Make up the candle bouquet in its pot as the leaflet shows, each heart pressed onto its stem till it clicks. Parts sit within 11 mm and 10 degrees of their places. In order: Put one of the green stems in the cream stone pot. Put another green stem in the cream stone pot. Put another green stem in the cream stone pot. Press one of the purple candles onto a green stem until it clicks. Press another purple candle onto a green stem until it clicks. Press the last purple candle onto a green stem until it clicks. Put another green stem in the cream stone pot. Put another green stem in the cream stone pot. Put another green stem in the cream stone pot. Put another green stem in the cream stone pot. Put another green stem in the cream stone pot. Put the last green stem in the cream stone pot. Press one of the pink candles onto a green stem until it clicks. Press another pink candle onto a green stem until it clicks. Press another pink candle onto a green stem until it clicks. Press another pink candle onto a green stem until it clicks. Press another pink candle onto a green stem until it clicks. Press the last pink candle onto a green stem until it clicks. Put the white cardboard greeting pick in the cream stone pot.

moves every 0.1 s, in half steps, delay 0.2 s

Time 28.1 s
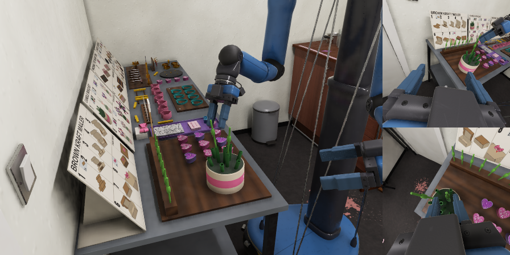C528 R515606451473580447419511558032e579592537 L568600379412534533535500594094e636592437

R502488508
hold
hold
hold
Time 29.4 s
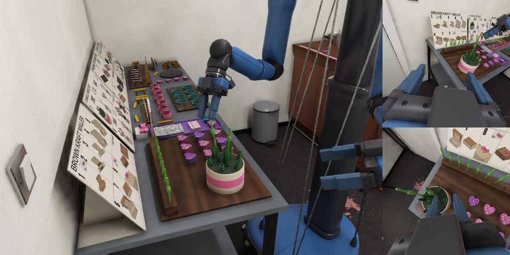C528 R504607464473580447419512558032e578592539 L568600379412534533535500594094e636592437

R435530540506520502500
R433534536506524502500
R433536532506528504500
R435536528506530506500
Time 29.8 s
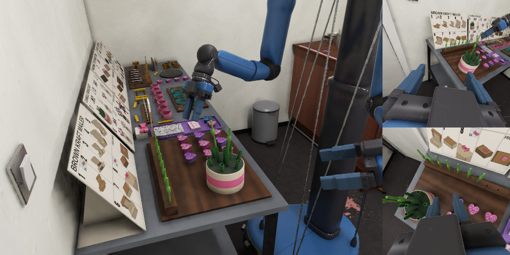C528 R490614474467582454427509568032e574592538 L568600379412534533535500594094e636592437

R435536526506532506500
R437536524506530506500
R441536522504526508500
R454536510502516506500
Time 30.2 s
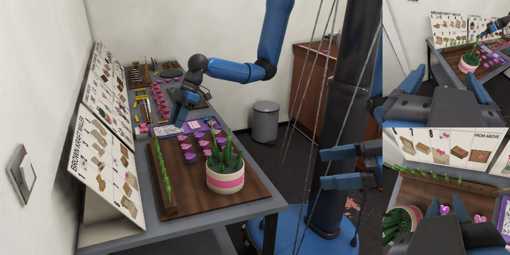C528 R475622480455583466444503583032e570591536 L568600379412534533535500594094e636592437

R470532499500508502500
R482524495500504502500
R490516494
R498508496
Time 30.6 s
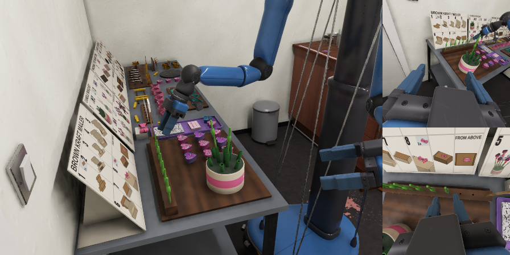C528 R466630482450582473454501589032e566590534 L568600379412534533535500594094e636592437

hold
hold
hold
R496506498
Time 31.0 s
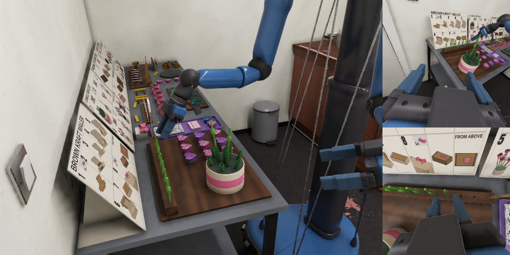C528 R465631481449582473454500589032e566590534 L568600379412534533535500594094e636592437

R492512496
R486520494
R482526493
R482528491
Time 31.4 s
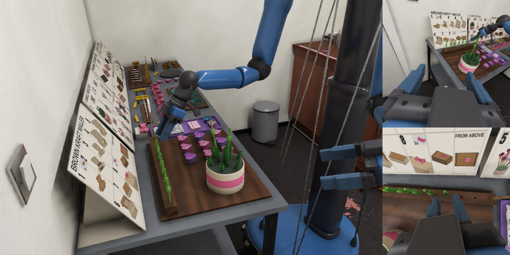C528 R463634481449582473454500589032e564589533 L568600379412534533535500594094e636592437

R484526491
R486520492
R492514496
R498506498
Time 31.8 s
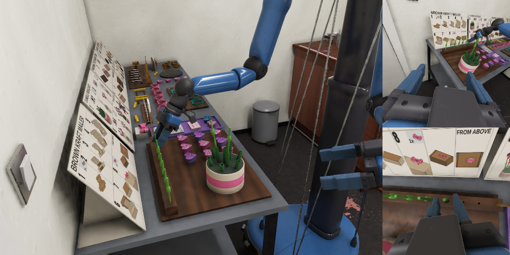C528 R459640479449582473454500589032e560588531 L568600379412534533535500594094e636592437

hold
R500498500
R500500500500500500495
hold
hold
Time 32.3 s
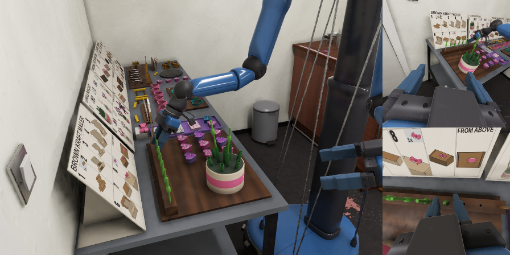C528 R459641478449582473454500589032e560588531 L568600379412534533535500594094e636592437

hold
R500498502500500500495
hold
R500500500500500500495
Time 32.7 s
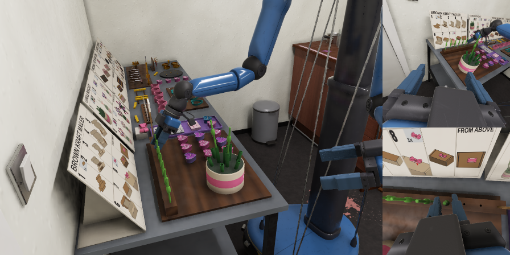C528 R459641478449582473454500589022e560588531 L568600379412534533535500594094e636592437

hold
R500500500500500500495
hold
R500498500500500500497
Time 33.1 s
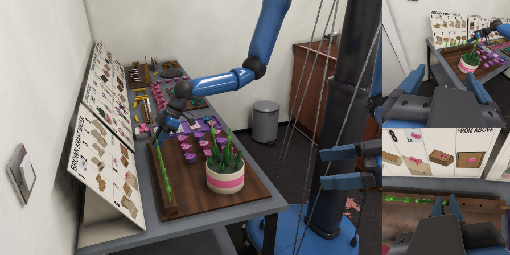C528 R459641478449582473454500589012e560588531 L568600379412534533535500594094e636592437

hold
R502500500500500500497
R502500500500500500497
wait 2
R500492500
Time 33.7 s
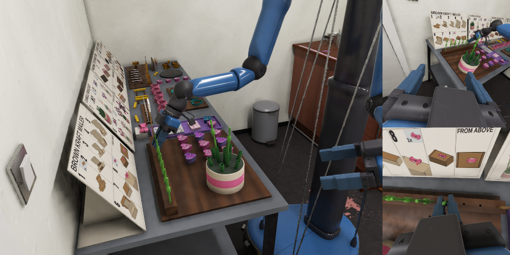C528 R459641478449582473454500589011e560588531 L568600379412534533535500594094e636592437

R500484500
R500472500
R500464500
R500458500
R502456500
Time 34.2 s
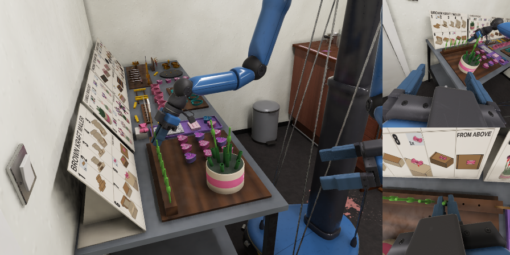C528 R459636478449582473454500589011e560588531 L568600379412534533535500594094e636592437

R514454500500496500500
R530452499500492500500
R550456496498490500500
R564464494498488502500
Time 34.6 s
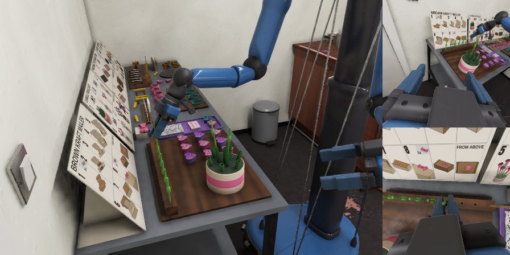C528 R461626478449582472452500588011e562589532 L568600379412534533535500594094e636592437

R568466494498484502500
R568466492498484502500
R568468492498484502500
R568470494498484502500
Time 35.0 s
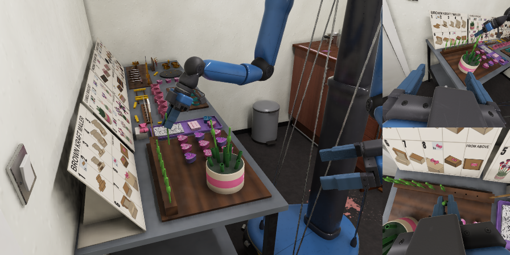C528 R475618477452580466443501582011e572591536 L568600379412534533535500594094e636592437

R570470494498486502500
R570468492498486502500
R570468490498484502500
R568468488498484504500
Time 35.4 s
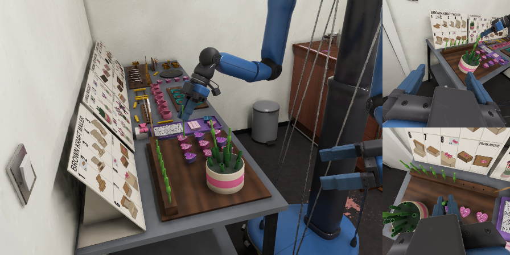C528 R490611475454579459434500575011e581593541 L568600379412534533535500594094e636592437

R567472482496486504500
R569476474496486502500
R567480464498488502500
R561484456498490504500
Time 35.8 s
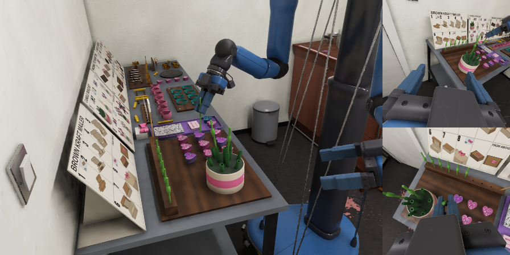C528 R506604472457577453426500567011e588593546 L568600379412534533535500594094e636592437

R556490448498490504500
R552496444498490502500
R546498446498492500500
R540500453498494500500
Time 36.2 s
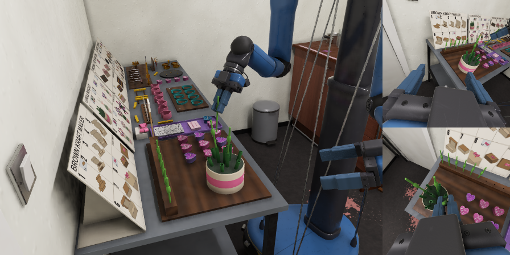C528 R519601461458575449421498561011e588593547 L568600379412534533535500594094e636592437

R531506465498496502500
R519512477
R510514490500498500500
R502512496
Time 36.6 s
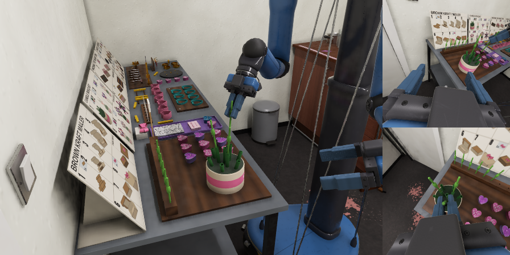C528 R527602452459574447419498558011e587593546 L568600379412534533535500594094e636592437

hold
hold
hold
R498504502
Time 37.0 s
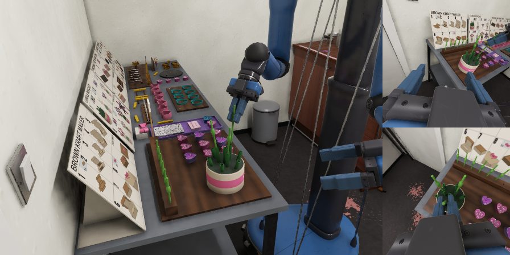C528 R528604451460574446418498558011e587593546 L568600379412534533535500594094e636592437

R498508502
R498508500
R498508500
R498512500
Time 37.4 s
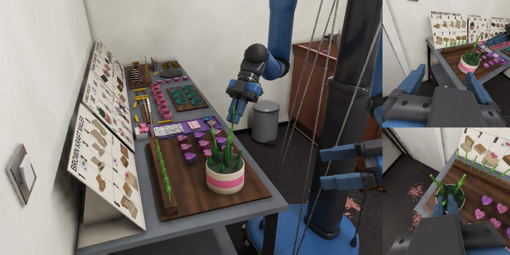C528 R527606451460574446418498558011e587593547 L568600379412534533535500594094e636592437

R498518500
R498518500
R498516498
R498516498
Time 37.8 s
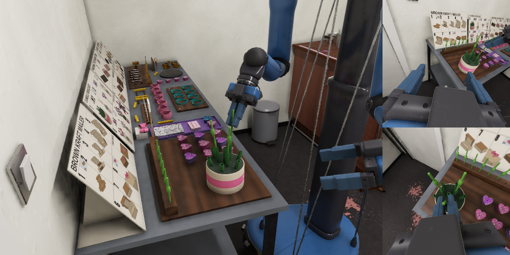C528 R527609451460574446418498558011e588593547 L568600379412534533535500594094e636592437

R500518498
R500516500
R500512500
R500508500
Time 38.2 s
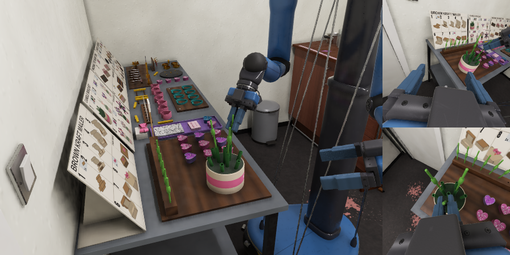C528 R526613451460574446418498558011e588593548 L568600379412534533535500594094e636592437

R500504500
hold
hold
R500504500500500498521 L498500500500500500460
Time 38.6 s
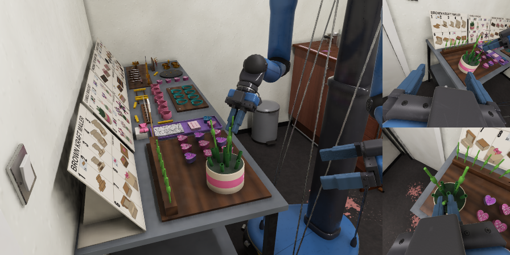C528 R526614451460574446418498558011e588593548 L568600379412534533535500594094e636592437

L498500500500500500460
L500500500500500500460
hold
L500498500500500502460
R500498500 L500498500500500502460
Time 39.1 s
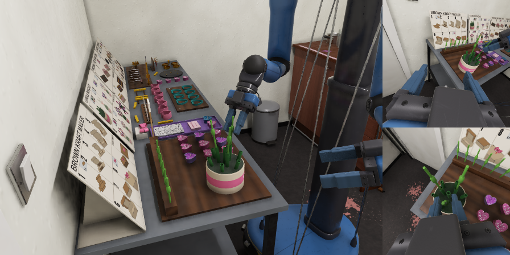C528 R526614451460574446418499558032e588593549 L568600379412534533535500594070e636592437

hold
hold
R500498502
R502492504
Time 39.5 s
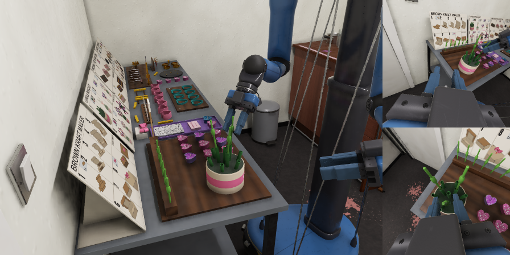C528 R526614451460574446418499558032e588593548 L568600379412533533535500594030e637592438

R506486508
R513478516
R517468521
R517464523
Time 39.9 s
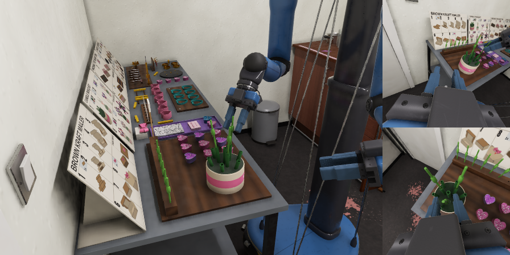C528 R528611452460574446418499558032e589593550 L568600379412533533535500594030e637592437

R517464521
R513474518
R508484512
R504492504
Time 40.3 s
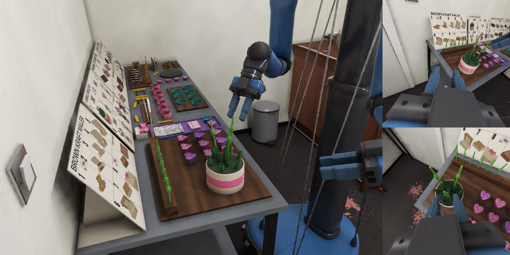C528 R531604457460574446418499558032e591592553 L568600379412533533535500594030e637592437

R500496500
hold
hold
L502500500
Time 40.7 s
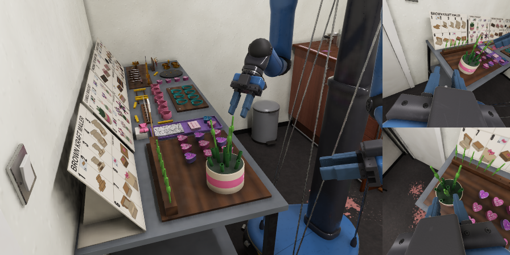C528 R532603458460574446418499558032e591592553 L568600379412533533535500594030e637592437

L504500496 B499499498
L508500488500498498500 B498497496
L511498482500496498500 B496495493
L515498477500496500500 B494493490
L519498471500494500500 B493492487
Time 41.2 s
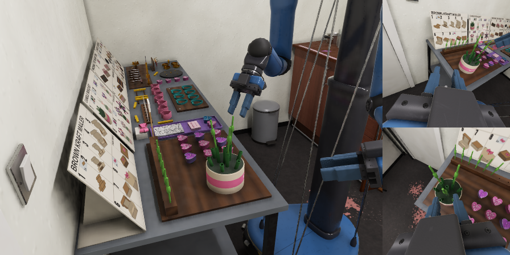C528 R531603460460574447419498559032e591592555 L568600379412534533535500594030e636592437

L523498465498494500500 B492491486
L525498461498494500500 B491490484
L527500459500494500500 B490489483
L527500457500492500500 B490489483
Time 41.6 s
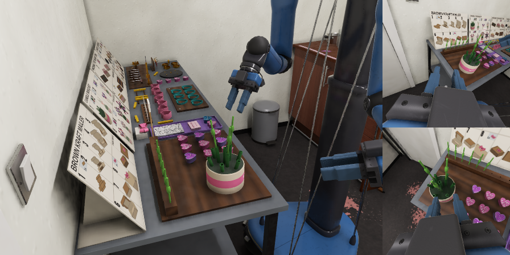C528 R530603470457574448422499562032e595592562 L568600379412534533535500594030e634591438

L525500459500492500500 B491489484
L523498461500494500500 B492490484
L519500465500496500500 B492491486
L517500469500496500500 B493492488
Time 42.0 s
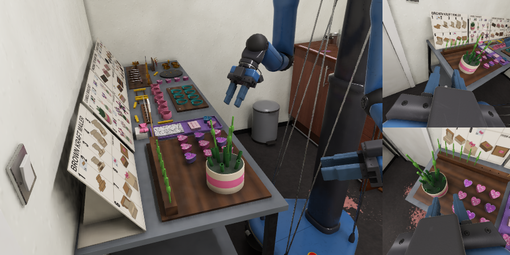C528 R530603482455574450425499566032e599592569 L568600379412534533535500594030e632589438

L515500475500496500500 B495493490
L509500484500496500500 B496495493
L504500490
hold
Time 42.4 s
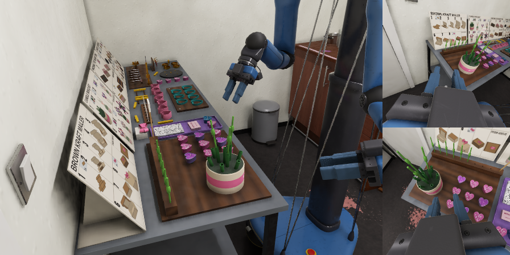C528 R530603489453574452427499569032e601592574 L568600380412533533535500594030e632588439

hold
hold
hold
hold
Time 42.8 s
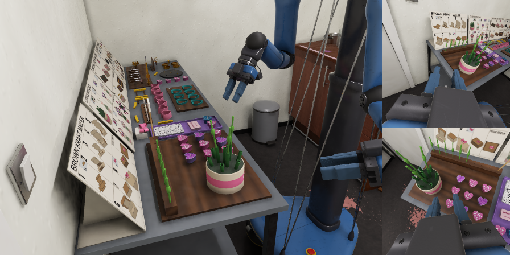C528 R530603488453574452427498569032e602592574 L568600379412534533535500594030e632588439

hold
R496502500502498500525
R490508498504494500500
R482514499506490498500
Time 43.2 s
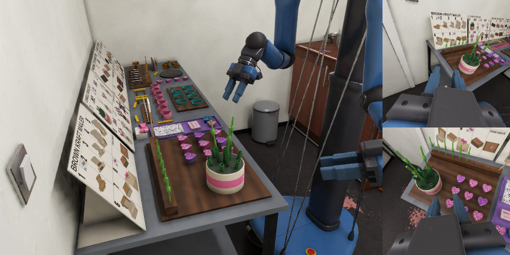C528 R530603489454575452427498568032e601592574 L568600379412534533535500594030e632588439

R476520497508486498500
R470526497512480498500
R464532497514476498500
R460534495514474496500
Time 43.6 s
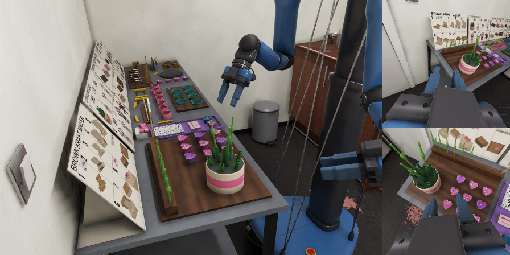C528 R525607488460578452420495559057e598593570 L568600379412534533535500594030e632588439

R460536495514472496500
R460536495512472496500
R460536495512472496500
R458534495510470496500
